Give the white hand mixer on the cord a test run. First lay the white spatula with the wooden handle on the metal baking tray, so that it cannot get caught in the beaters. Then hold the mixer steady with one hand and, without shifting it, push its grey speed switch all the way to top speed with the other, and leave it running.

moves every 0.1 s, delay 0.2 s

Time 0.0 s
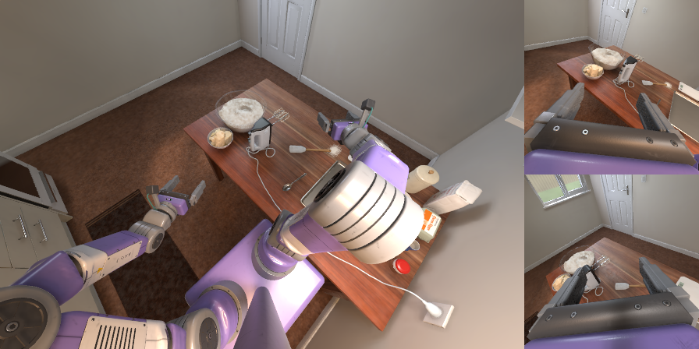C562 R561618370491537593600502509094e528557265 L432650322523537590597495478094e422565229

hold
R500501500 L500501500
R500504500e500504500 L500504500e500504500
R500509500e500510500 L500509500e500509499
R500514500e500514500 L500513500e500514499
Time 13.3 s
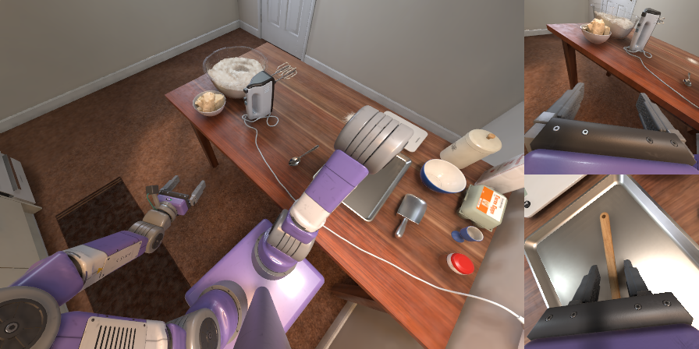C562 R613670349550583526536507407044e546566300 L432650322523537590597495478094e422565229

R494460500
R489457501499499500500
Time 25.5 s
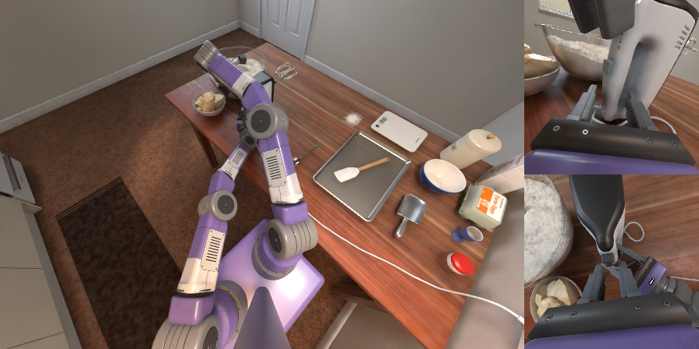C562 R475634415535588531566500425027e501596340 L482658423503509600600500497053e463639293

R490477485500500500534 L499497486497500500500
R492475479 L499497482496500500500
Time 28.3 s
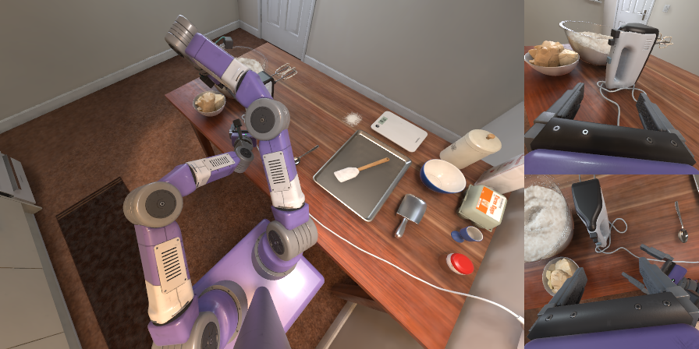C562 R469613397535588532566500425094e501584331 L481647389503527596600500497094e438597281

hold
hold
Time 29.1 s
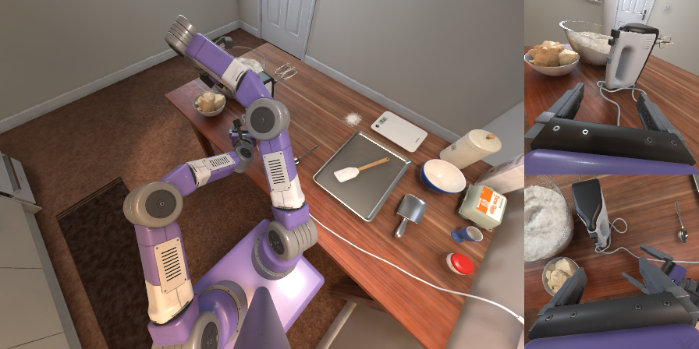C562 R469613397535588532566500425094e501584331 L481647389503527596600500497094e438597281

hold
hold
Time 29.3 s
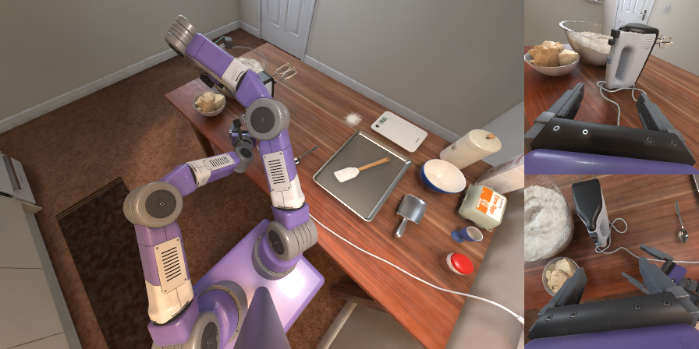C562 R469613397535588531566500425094e501584331 L481647389503527596600500497094e438597281

hold
hold
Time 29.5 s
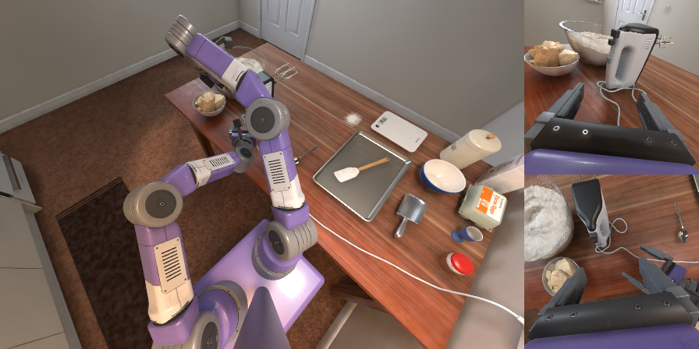C562 R469613397535588531566500425094e501584331 L481647389503527596600500497094e438597281

done
